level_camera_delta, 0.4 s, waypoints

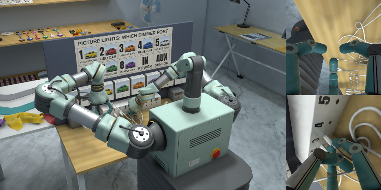R -86 888 1452, -47 77 44, 22 58 -78, 14, tips 0 28 102, 6 2 148, -10 1 147. L -205 737 1161, 0 100 0, -65 0 76, 28, tips 0 22 133, 20 -11 132, -19 -11 133. Base. Camera 924, 0 47 88, 100 0 0

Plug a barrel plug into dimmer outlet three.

R498498506501500500499t500500499i494490493m507492493 L500500501500500500499t500500500i499501500m500500500 B500500500
